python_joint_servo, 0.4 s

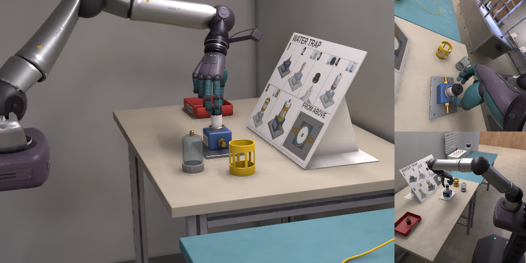R joints -33 51 -46 63 1 95 116, 582 2 115, -1 0 -100, -52 -85 0, 43, tips 15 18 124, 24 76 125, 6 76 125, -10 40 66, -22 39 59. Torso joints 597. Base. Camera 137 -1566 494, 23 94 -26, 97 -25 -3
arm.servo_j([-0.582, 0.889, -0.800, 1.103, 0.021, 1.655, 2.023])
arm.gripper.move(0.043)
arm.move_thumb(0.015, 0.018, 0.124)
arm.move_index(0.024, 0.076, 0.125)
arm.move_middle(0.006, 0.076, 0.125)
arm.move_ring(-0.010, 0.040, 0.066)
arm.move_little(-0.022, 0.039, 0.059)
torso.move(0.597)
base.move(0.000, 0.000, 0.000)

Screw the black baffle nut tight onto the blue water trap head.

arm.servo_j([-0.701, 0.728, -0.777, 1.370, -0.170, 1.268, 1.710])
arm.gripper.move(0.042)
arm.move_thumb(0.015, 0.017, 0.124)
arm.move_middle(0.006, 0.075, 0.125)
arm.move_little(-0.021, 0.039, 0.059)
